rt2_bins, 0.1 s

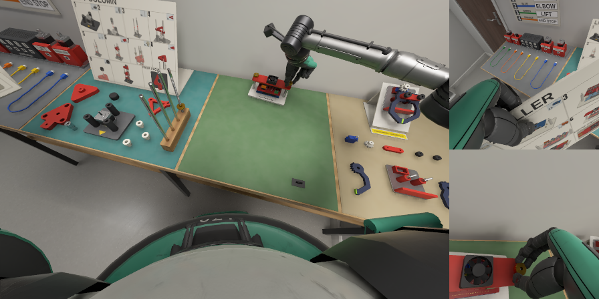R 596 -315 937, 4 -4 -100, 55 -83 5, 14, tips 16 32 124, 24 61 125, 6 61 125, -10 43 56, -22 42 51. L 344 626 1322, 7 -27 -96, -79 -60 11, 0, tips 15 -35 125, 21 -48 125, 4 -47 124, -12 -46 121, -27 -48 109. Base. Head -6 56. Camera 109 -6 1313, 48 -6 -87, -10 -99 1

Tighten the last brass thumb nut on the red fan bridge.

0 128 128 128 128 127 106 255 128 128 128 128 128 128 128 128 128 128 128 128 128 128 128 128 128 128 128 128 128 254 128 128 128 128 128 128 128 128 128 128 128 128 128 128 128 128 128 128 128 128
